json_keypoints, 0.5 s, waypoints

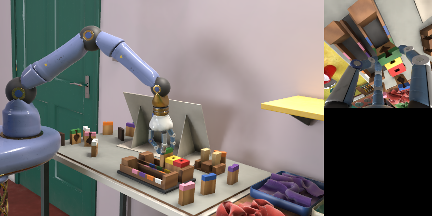R 411 -423 118, 9 -1 -100, 49 -87 5, 34, tips 0 -7 147, 52 30 149, -7 5 146. Base. Camera -631 -1349 574, 73 65 -20, 68 -74 6
{"arm": {"points": [400.5, -422.4, 237.5, 398.1, -399.5, 116.6, 424.7, -446.9, 119.3], "thumb": [0.0, -7.2, 146.7], "index": [52.4, 29.8, 148.9], "middle": [-6.8, 4.5, 146.3]}, "base": [0.0, 0.0, 0.000]}

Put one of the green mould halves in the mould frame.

{"arm": {"points": [399.5, -424.3, 232.6, 401.7, -407.6, 112.2, 421.5, -441.8, 114.3], "thumb": [0.0, -3.6, 144.9], "index": [43.2, 24.4, 149.6], "middle": [-2.0, 3.6, 144.0]}}
